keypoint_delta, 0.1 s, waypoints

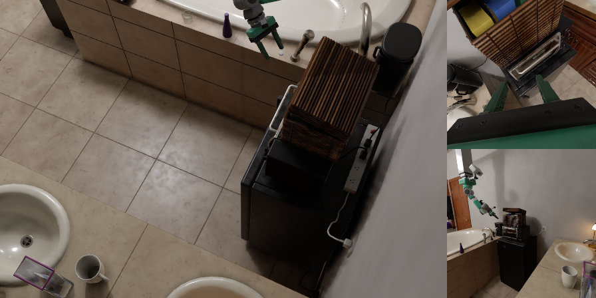R 140 1487 1154, 47 74 -49, -78 7 -63, 59. Base. Camera 1845, -3 89 45, 100 3 0

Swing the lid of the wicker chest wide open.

R505453473525477516545474495
